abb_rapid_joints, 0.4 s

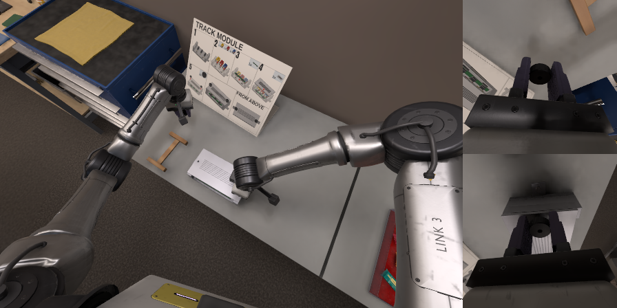R joints 92 7 -127 115 -105 56 -148, 345 3 80, 0 0 -100, -98 18 0, 28. L joints 38 29 -28 84 40 -106 43, 573 302 97, 2 0 -100, -36 93 -1, 29. Torso joints 438. Base. Head 14 69. Camera 214 14 711, 35 9 -93, 25 -97 0
T_ROB_R: MoveAbsJ [91.8,7.3,-126.5,114.7,-105.1,56.5,-148.2], vmax, fine, tool0;
T_ROB_R: g_MoveTo 28.3;
T_ROB_L: MoveAbsJ [37.8,28.7,-27.7,84.0,40.1,-106.1,43.0], vmax, fine, tool0;
T_ROB_L: g_MoveTo 28.5;
Set_torso [437.9];
Set_base [0.0,0.0,0.0];
Set_head [14.4,68.7];

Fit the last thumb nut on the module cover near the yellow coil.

T_ROB_R: MoveAbsJ [91.8,7.4,-126.5,114.7,-105.0,56.5,-148.3], vmax, fine, tool0;
T_ROB_R: g_MoveTo 19.8;
T_ROB_L: MoveAbsJ [34.2,34.9,-35.7,103.8,48.7,-109.6,84.4], vmax, fine, tool0;
T_ROB_L: g_MoveTo 19.8;
Set_base [-0.1,-0.2,0.0];
